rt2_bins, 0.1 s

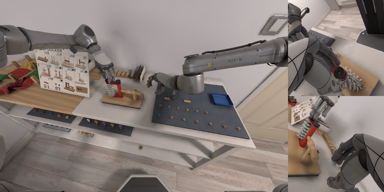R 577 -52 134, 31 28 -91, 66 62 42, 40, tips 14 23 134, 26 79 135, 7 79 136, -11 43 71. L 632 218 164, 0 1 -100, 59 81 1, 40, tips 14 -22 134, 25 -78 135, 6 -78 135, -11 -43 72. Base. Head 0 46. Camera 137 1 529, 70 0 -72, 0 -100 0

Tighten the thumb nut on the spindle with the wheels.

0 128 128 128 128 128 128 157 128 128 128 128 128 128 128 128 128 128 128 128 127 128 127 128 128 151 157 128 128 128 128 128 128 128 128 128 128 128 128 128 128 128 128 128
